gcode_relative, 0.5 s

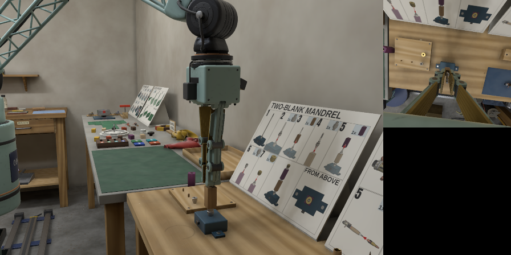R 668 -781 128, 0 0 -100, 1 -100 0, 13. Camera 394 -1458 346, 32 94 -15, 95 -32 0

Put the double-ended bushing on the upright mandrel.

G91 G1 X0.0 Y-0.1 Z-2.8 A0.0 B0.0 C0.0 S3.5
